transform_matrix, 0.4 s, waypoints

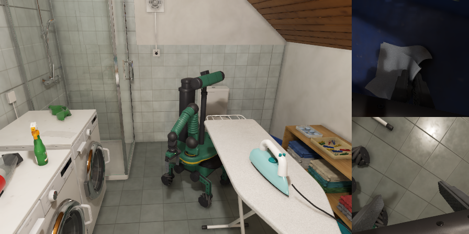R 92 -492 508, 0 0 -100, 1 -100 0, 110. L 289 720 36, 7 46 -88, -16 -87 -47, 12. Base. Camera 1039 -1601 1524, -59 71 -38, 77 64 0
right matrix: 1.000 0.006 0.000 0.092 0.006 -1.000 -0.001 -0.492 0.000 0.001 -1.000 0.508; gripper: 0.110
left matrix: 0.984 -0.160 0.071 0.289 -0.175 -0.869 0.463 0.720 -0.012 -0.469 -0.883 0.036; gripper: 0.012
base: 0.000 0.000 0.000

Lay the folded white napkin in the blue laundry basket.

left matrix: 0.984 -0.165 0.062 0.288 -0.176 -0.887 0.427 0.718 -0.016 -0.431 -0.902 0.035; gripper: 0.022
